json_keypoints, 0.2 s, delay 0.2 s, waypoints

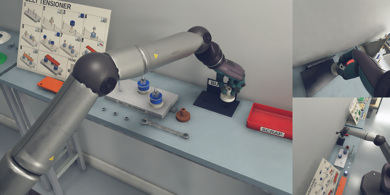R 733 -282 961, 0 0 -100, 59 -81 0, 9, tips 15 35 124, 24 58 125, 6 59 125, -10 43 56, -22 42 51. Base. Camera -100 -523 1641, 64 43 -64, 52 -85 -6
{"arm": {"points": [733.3, -281.7, 1080.7, 724.5, -270.1, 960.7, 741.4, -293.3, 960.7], "thumb": [14.6, 35.0, 124.2], "index": [24.2, 58.1, 125.0], "middle": [5.8, 59.4, 125.5], "ring": [-10.1, 43.0, 55.9], "little": [-21.7, 41.5, 50.8]}, "base": [0.0, 0.0, 0.000]}

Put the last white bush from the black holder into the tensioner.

{"arm": {"points": [727.0, -263.2, 1121.8, 721.3, -255.5, 1001.8, 733.1, -271.7, 1001.9], "thumb": [15.9, 46.9, 120.3], "index": [22.9, 52.5, 123.0], "middle": [5.8, 53.3, 122.5], "ring": [-10.1, 43.5, 55.6], "little": [-21.2, 41.5, 50.8]}, "base": [-0.2, -0.4, 0.000]}
